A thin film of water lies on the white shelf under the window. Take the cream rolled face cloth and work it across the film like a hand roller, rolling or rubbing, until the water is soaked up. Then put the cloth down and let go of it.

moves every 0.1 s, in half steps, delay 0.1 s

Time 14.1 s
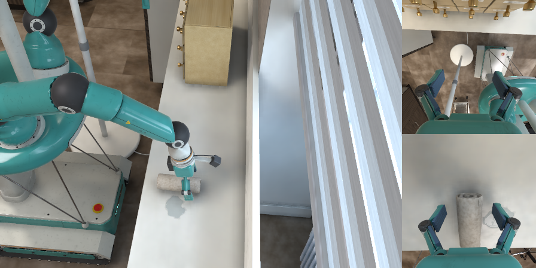C550 R500769427518598498491500400092e432670424 L461712585500600500492500400096e391636580

R454494505
R467496504
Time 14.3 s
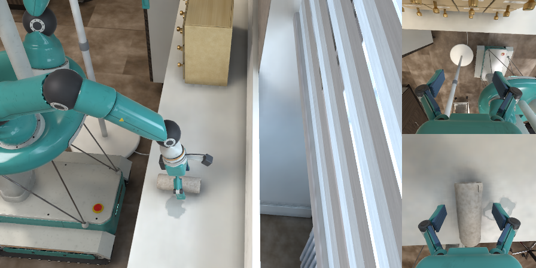C550 R494769428518598498490500401092e429667423 L460712585500600500492500400096e391636580

R482496502
hold
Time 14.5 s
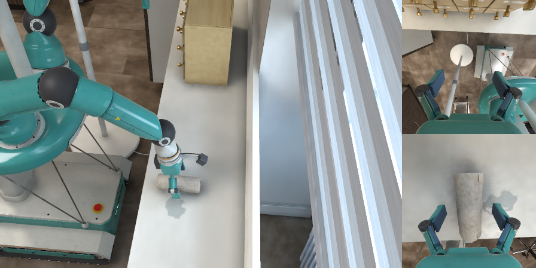C550 R491769428518598498490500401092e427664422 L461712585500600500492500400096e391636580

hold
hold
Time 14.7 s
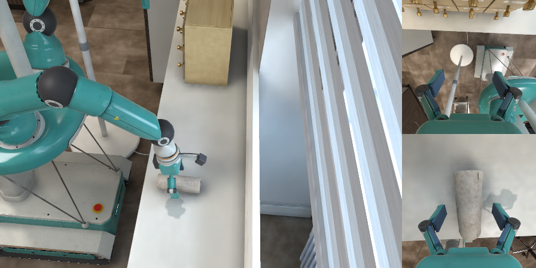C550 R491768428518598498490500401092e427664422 L461712585500600500492500400096e391636580

hold
R498498501502502499460
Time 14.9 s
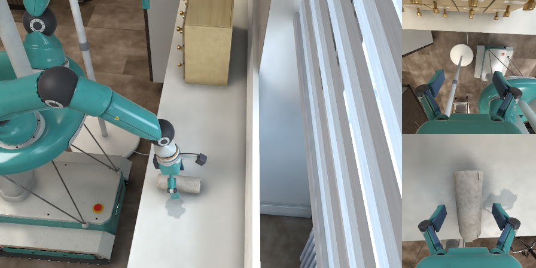C550 R491769428517598498490500401092e427664422 L461712585500600500492500400096e391636580

R498496501502502499460
R500496500500500500460
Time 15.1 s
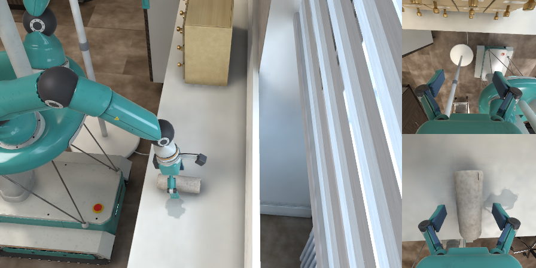C550 R491769428518598499489500401092e427664422 L461712585500600500492500400096e391636580

R500496500
R500498500500500500460
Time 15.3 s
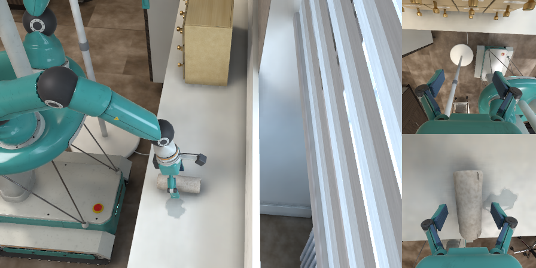C550 R491769428518598498489500401076e427664422 L461712585500600500492500400096e391636580

R499496498500500500460
R499496498500500500469
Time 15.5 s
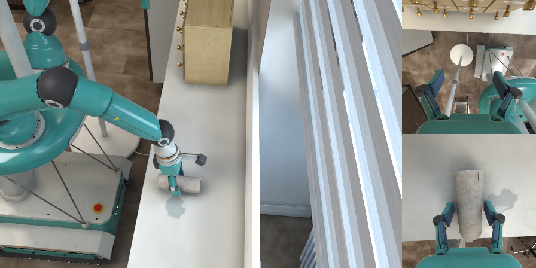C550 R491769428518598498489500401051e427664422 L461712585500600500492500400096e391636580

R498496501
hold
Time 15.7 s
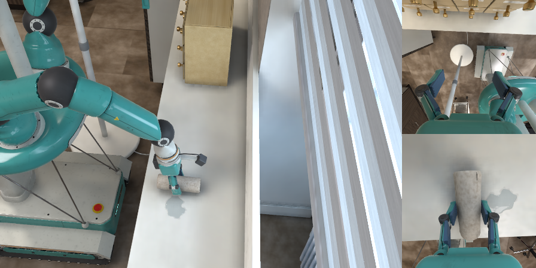C550 R491768428518598498489500401044e427664422 L460712585500600500492500400096e391636580

hold
hold
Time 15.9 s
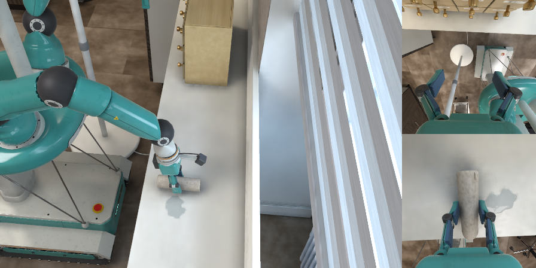C550 R491768428518598498489500401036e427664422 L460712585500600500492500400096e391636580

hold
hold
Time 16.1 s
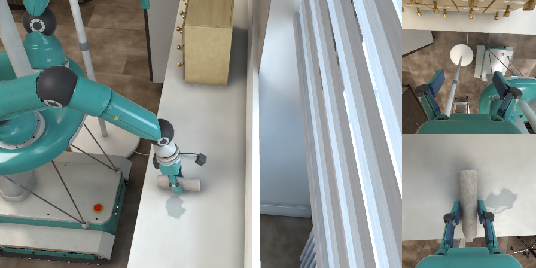C550 R491768428518598498489500401034e427664422 L460712585500600500492500400096e391636580

R493502485
R487502468
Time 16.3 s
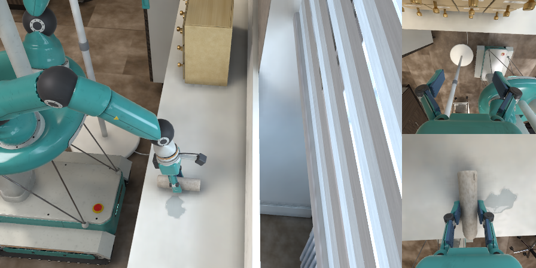C550 R491768427518598498489500401034e426664421 L460712585500600500492500400096e391636580

R486502447
R489502436
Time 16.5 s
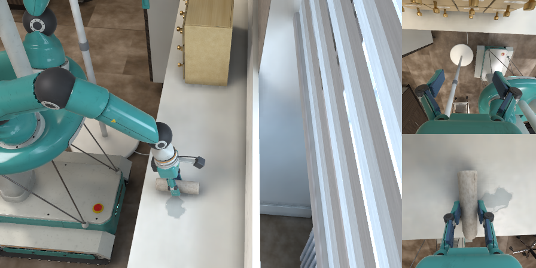C550 R490768424518598499489501401034e426664420 L460712585500600500492500400096e391636580

R491504433
R491504433
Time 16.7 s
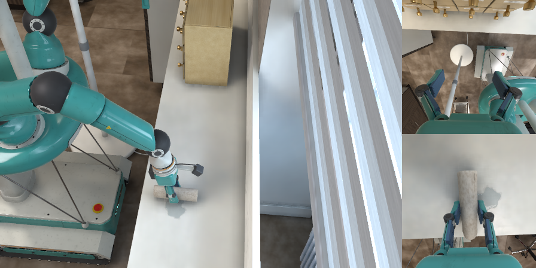C550 R489768416518598499489501401034e424664416 L460712585500600500492500400096e391636580

R488504432
R488504432
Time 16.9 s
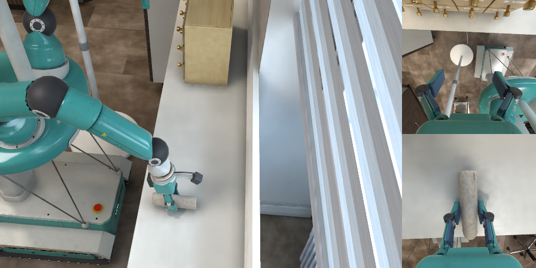C550 R488768411518598499489501401034e423665414 L460712585500600500492500400096e391636580

R490504431
R491502433
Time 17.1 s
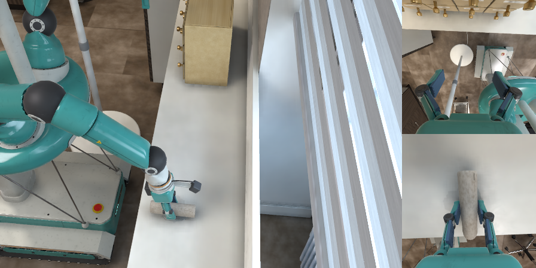C550 R487768404518598499489501401034e422665411 L460712585500600500492500400096e391636580

R492504437
R493504448
